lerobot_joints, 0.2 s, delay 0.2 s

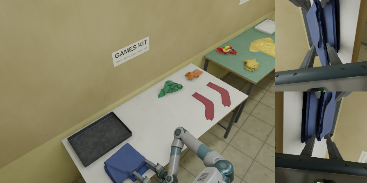R joints 72 20 -122 130 -10 -112 27, 562 -77 67, 94 0 -34, 34 0 94, 40. L joints 77 14 -128 130 -4 -114 34, 558 56 68, 94 0 -33, -33 0 -94, 40. Torso joints 695. Base. Camera -6 450 1625, 54 -47 -70, -69 -72 -6
{"right_j1.pos": 72.0, "right_j2.pos": 20.4, "right_j3.pos": -122.3, "right_j4.pos": 130.4, "right_j5.pos": -10.2, "right_j6.pos": -112.1, "right_j7.pos": 26.8, "right_grip.pos": 31, "left_j1.pos": 76.6, "left_j2.pos": 14.3, "left_j3.pos": -127.5, "left_j4.pos": 129.6, "left_j5.pos": -4.4, "left_j6.pos": -114.3, "left_j7.pos": 34.4, "left_grip.pos": 31, "t1.pos": 694.6, "forward.pos": 0.0, "left.pos": 0.0, "turn_left.pos": 0.0}

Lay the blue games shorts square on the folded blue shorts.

{"right_j1.pos": 70.4, "right_j2.pos": 20.5, "right_j3.pos": -122.4, "right_j4.pos": 129.4, "right_j5.pos": -13.3, "right_j6.pos": -112.3, "right_j7.pos": 25.9, "right_grip.pos": 31, "left_j1.pos": 75.0, "left_j2.pos": 14.3, "left_j3.pos": -127.6, "left_j4.pos": 128.6, "left_j5.pos": -7.4, "left_j6.pos": -115.0, "left_j7.pos": 33.3, "left_grip.pos": 31, "t1.pos": 694.3, "forward.pos": -0.1, "left.pos": 0.0, "turn_left.pos": 0.0}
